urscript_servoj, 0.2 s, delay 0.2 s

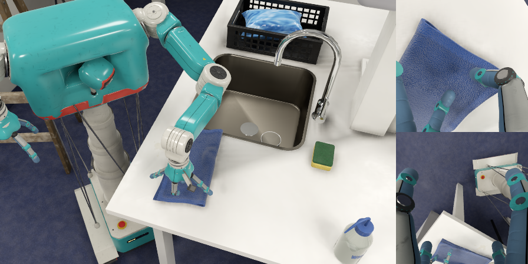R joints 87 72 -53 117 113 -105 -58, 369 -261 1163, -1 0 -100, -59 81 0, 126, tips 0 -73 123, 72 0 123, 0 72 123, -72 0 123. L joints 71 29 -55 73 -109 97 7, 536 130 949, 0 0 -100, 70 -72 1, 30, tips 0 22 123, 96 0 108, 0 -22 123, -94 0 111. Torso joints 481. Camera 1139 -107 1923, -60 29 -75, 45 90 0
servoj([1.5227, 1.2653, -0.9319, 2.0422, 1.9635, -1.8318, -1.0062]) # right
rq_move(0) # right
set_thumb([0.000, -0.073, 0.123]) # right
set_index([0.072, 0.000, 0.123]) # right
set_middle([0.000, 0.072, 0.123]) # right
set_ring([-0.072, 0.000, 0.123]) # right
servoj([1.2309, 0.5031, -0.9666, 1.2801, -1.8983, 1.6959, 0.1233]) # left
rq_move(194) # left
set_thumb([0.000, 0.022, 0.123]) # left
set_index([0.096, 0.000, 0.108]) # left
set_middle([0.000, -0.022, 0.123]) # left
set_ring([-0.094, 0.000, 0.111]) # left
set_torso([0.481])

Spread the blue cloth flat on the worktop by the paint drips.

servoj([1.2445, 0.4598, -0.9702, 1.1986, -1.9137, 1.6827, 0.1941]) # left
rq_move(192) # left
set_index([0.097, 0.000, 0.109]) # left
set_ring([-0.095, 0.000, 0.109]) # left
